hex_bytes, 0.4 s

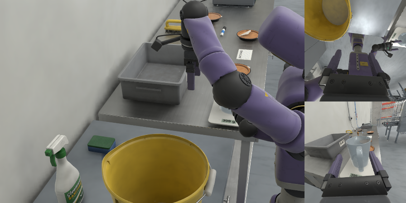R 277 774 1210, -1 -9 100, 100 0 1, 68. L 82 500 884, 0 100 0, 29 0 96, 68. Camera 942, -3 54 84, 100 6 0

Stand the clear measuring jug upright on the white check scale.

90672C760800800800000800800800800800800000
